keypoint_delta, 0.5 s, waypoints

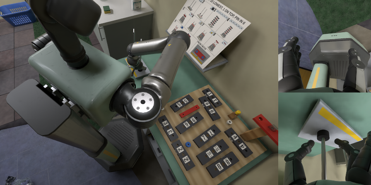R 14 816 717, 18 86 48, -93 -1 36, 53, tips 0 -37 145, 23 102 129, 0 34 146, -23 101 131. L -508 1303 462, 0 98 -21, 76 13 63, 126, tips 0 76 145, 23 -74 147, 0 -74 147, -23 -74 147. Base. Camera 1701, 2 86 51, 100 -2 0

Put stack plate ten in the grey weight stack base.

R498487494508499496493499502t500493502i500496503m500508502r500498502 L500500500500500500500500500 B500500500
